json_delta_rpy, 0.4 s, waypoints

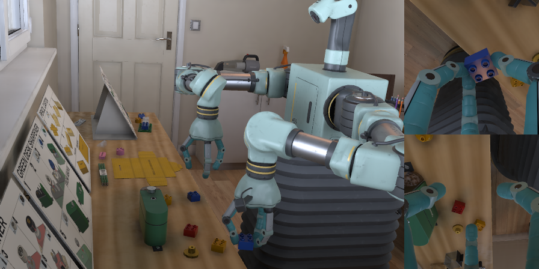R 394 35 154, -1 -1 -100, -84 54 0, 71, tips 0 -44 146, 38 22 147, -38 22 147. L 349 380 125, 0 0 -100, 99 -17 0, 20, tips 0 35 147, 6 -7 146, -6 -8 147. Base. Camera 636 1161 598, -19 -94 -29, -98 18 7

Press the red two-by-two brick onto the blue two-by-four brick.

{"right": {"position": {"x": 12.0, "y": 92.3, "z": -38.2}, "rotation": {"roll": 0.1, "pitch": -0.6, "yaw": 7.0}, "thumb": {"thumb_x": 0.0, "thumb_y": -0.2, "thumb_z": 0.0}, "index": {"index_x": 0.1, "index_y": 0.6, "index_z": 0.1}, "middle": {"middle_x": -0.3, "middle_y": 0.1, "middle_z": 0.0}}, "left": {"position": {"x": -0.1, "y": 0.0, "z": 0.0}, "grip": 0.03, "thumb": {"thumb_x": 0.0, "thumb_y": -16.6, "thumb_z": -5.7}, "index": {"index_x": -9.1, "index_y": 10.0, "index_z": -6.2}, "middle": {"middle_x": 9.2, "middle_y": 12.0, "middle_z": -7.1}}}
